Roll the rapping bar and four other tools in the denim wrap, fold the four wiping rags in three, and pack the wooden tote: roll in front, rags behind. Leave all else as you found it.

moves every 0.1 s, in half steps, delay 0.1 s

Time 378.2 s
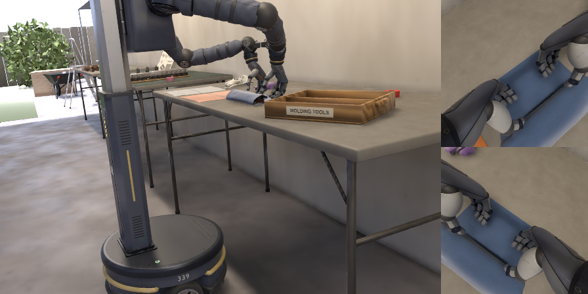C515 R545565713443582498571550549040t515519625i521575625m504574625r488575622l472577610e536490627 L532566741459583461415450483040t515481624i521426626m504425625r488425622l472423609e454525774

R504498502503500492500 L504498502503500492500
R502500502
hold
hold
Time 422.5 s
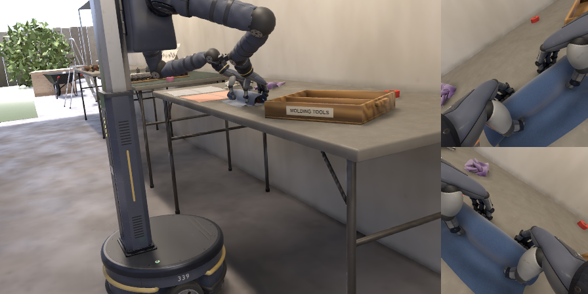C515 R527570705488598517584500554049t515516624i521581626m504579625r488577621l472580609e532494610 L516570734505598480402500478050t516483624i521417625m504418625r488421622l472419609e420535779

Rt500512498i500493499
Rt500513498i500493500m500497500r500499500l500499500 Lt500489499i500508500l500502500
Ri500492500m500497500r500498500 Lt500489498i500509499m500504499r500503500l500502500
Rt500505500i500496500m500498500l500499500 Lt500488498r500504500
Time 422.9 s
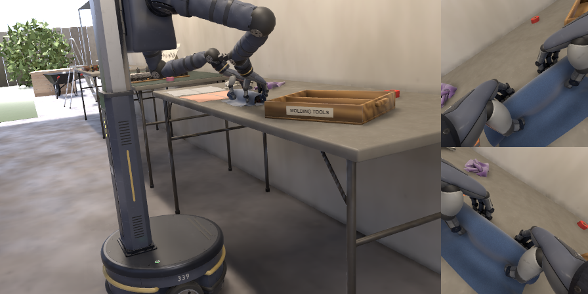C515 R527570705489598518584500554045t516519624i521580625m504578625r488575622l472577609e532494610 L516570734505598479402500478047t516482624i521419626m504420625r488423622l472422609e420535779

Rt500505500i500495500l500499500
Rm500498500 Lm500504500l500501500
Rt500507499l500499500 Lr500503499
Rm500498500
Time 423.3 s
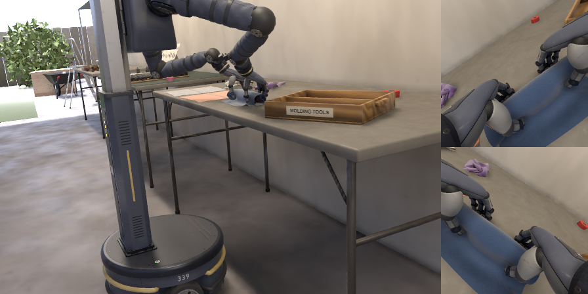C515 R527570705489598518584500554045t516519624i521580626m504577625r488574622l472576609e532494610 L516570734505598479402500478047t516482624i521420625m504421625r487424622l472424609e420535779

hold
Lm500504499
hold
Rr500498500
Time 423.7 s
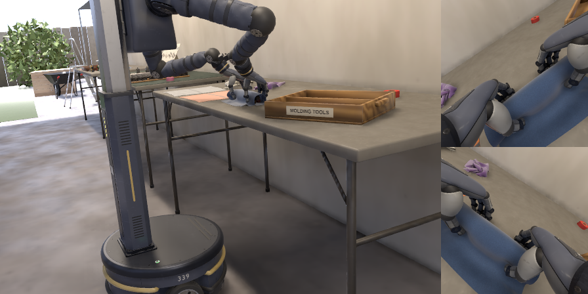C515 R527570705489598518584500554044t516519624i521580626m504577625r488574622l472575609e532494610 L516570734505598479402500478047t516482624i521420625m504421625r487424622l472424609e420535779

hold
hold
Rt500508499i500494499m500497499
Rt500509498
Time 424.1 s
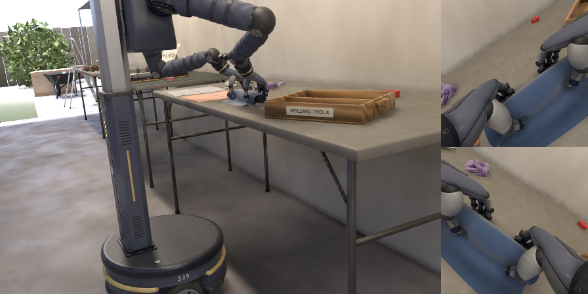C515 R527570705489598518584500554044t516519624i521580626m504577625r488574622l472575609e532494610 L516570734505598479402500478047t516482624i521420625m504422625r487424622l472424609e420535779

Rt500511498i500493499 Lt500486498i499509499
Rt500512498
R500506500t500513498i499493499m500497499r500498499 L498506500
Rt500514498i499492500m500496500
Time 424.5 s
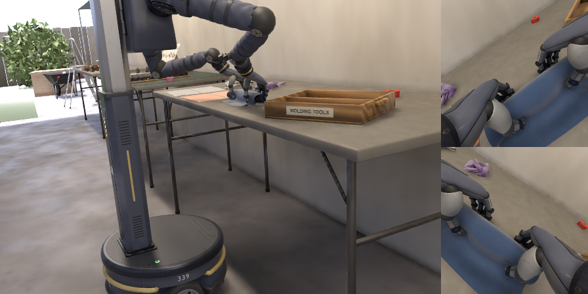C515 R528570705489598518584500554043t516520624i521579625m504577625r488573622l472575609e532494610 L516570734505598479402500478046t516482624i521420625m504422625r487424622l472424609e420535779

R500508498 L500508502
Rl500499500 L500508502
Rt500514498i500491499r500499500
R502510500m500495499
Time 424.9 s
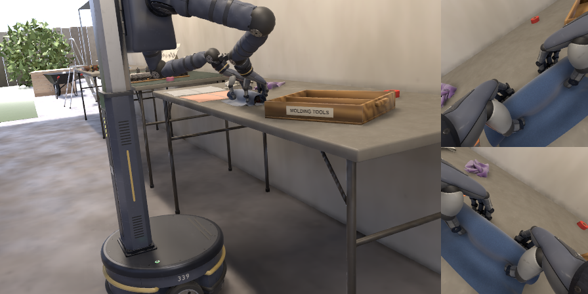C515 R527570705489598518584500555043t516520624i521579626m504577626r488573621l472575609e531494610 L516570734505598479402500478046t516482624i521420625m504422625r487424622l472424609e420535779

R502510500498500500500e502498506
R500510498t500515497l501499500e502498506 L500510502
hold
hold
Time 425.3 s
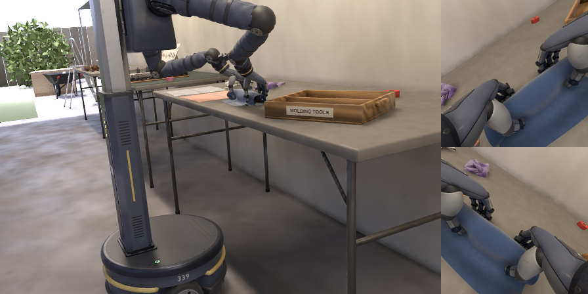C515 R527570705489598518584500555042t516520624i521579626m504576625r488573621l472574609e532493610 L516570734505598479402500478046t516482624i521420625m504422625r487424622l472424609e420535779

hold
L498506502
R500506500 L498504502
R500502500 L500500502m500504500l500501500
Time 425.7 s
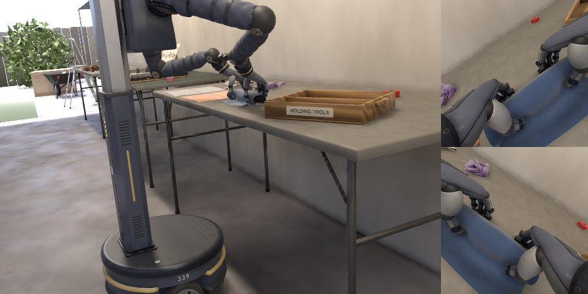C515 R527570705489598518584500555042t516520624i521579626m504576625r488573621l473574609e532493610 L516570734504598479402500478046t516482624i521420625m504422625r487424622l472424609e420535779

R500498500 L500496500e502494504
R500494498 L500492500
R500490498 L500488500t500486497i500510499m501505499
R500488498i500491499m501495499l500499500 L500486500t500486497l500501500
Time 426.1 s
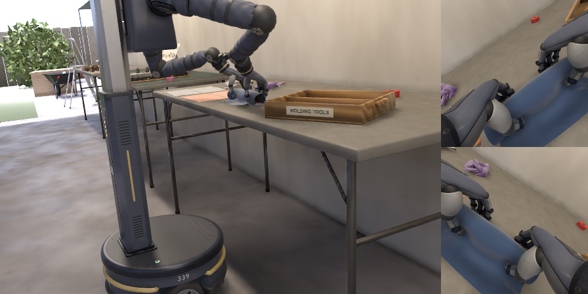C515 R528569705489598517584500555038t516523624i521577625m504576625r488573621l473574609e532493610 L516569734504598479402500478043t516480624i521421625m503423625r487425622l472425609e420535780

R500490498t500509498r500499500l500498500 L500488500t500488498i500509499m500505499r500502500l500502500
R500490500t500505499m500497499l500497500 L500488500t500491498i500508499m500504499l500503500
R500488500t500506499i499494499m500497500r500499500l500497500 L500488500i500508499l500503500
R500490500t500503500i499496499 L500488500t500491498i500508499m500504500r500502500
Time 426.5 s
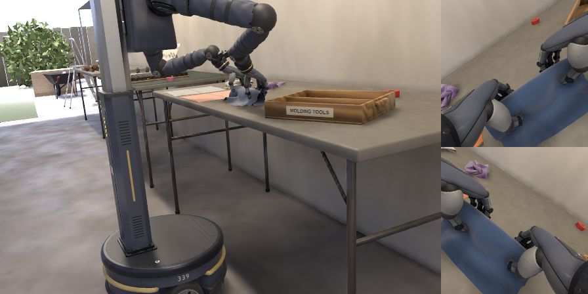C515 R528566705488598517584500555025t516531622i521572625m504571624r488572621l473571609e532492610 L516567734504598480402500478032t516473623i521425625m504427625r487427621l472427609e421534780

R500492500t500499501i500498500m500499501l500498500 L500490500
Rt500500501i500497500m500499500l500498500 Lt500490498i500508499l500501500
Rt500501500 Lt501489498i500508499m500504499r500502500l500502500
Ri500497500m500498500l500498500 Li500509499
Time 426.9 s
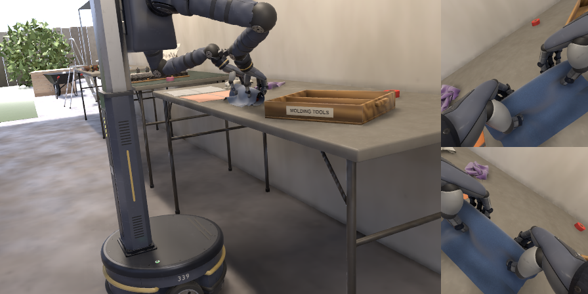C515 R528565705489598517584500555025t516530624i521571625m504569625r488571621l473569609e532491609 L516565734505598480402500478032t515474624i521426625m504428625r487429621l472429609e421534780

Rt500503500i500497500 Lt501488497
Lm500504499r500502500l500501500
R500496500t500504499i500496499l500498500 L500496500l500501500
R498494500m500498500 L500494500
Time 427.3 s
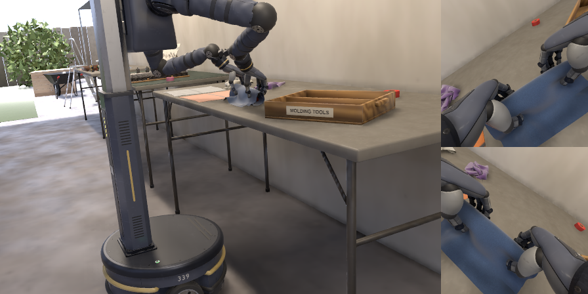C515 R528565705489598517584500555024t516530624i521570626m504568625r488571621l473567609e532491609 L516565734505598480402500478031t516474624i521427625m504429625r487431622l472431609e421534780

R498492500t500504499i500495499l500498500 L500492498i499509498r500502500
R498490500 L498488498
R500490500 L498488500
R500490500t500506498m500498499 L498488500t501487497r500502499
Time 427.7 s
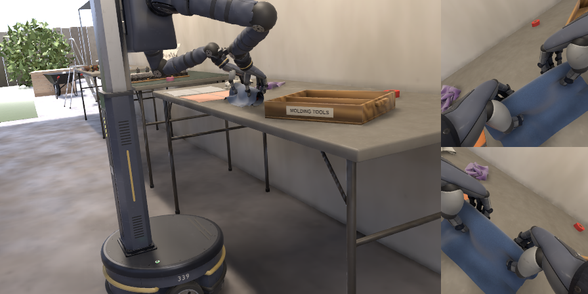C515 R528564705489598517584500555023t516530624i521569625m504567625r488571621l472565609e533490609 L516564734505598480402500478031t516474624i521428625m504429625r487432622l472431609e422534780

R500488500t500508498i500495499 L498490500
R500488500t500509498i500494499m500498499r500499500 L500488500
R500488500t500510497i500493498m500498499 L500488500
R500488500t501511497i500492498m500497499 L500490500l500501500
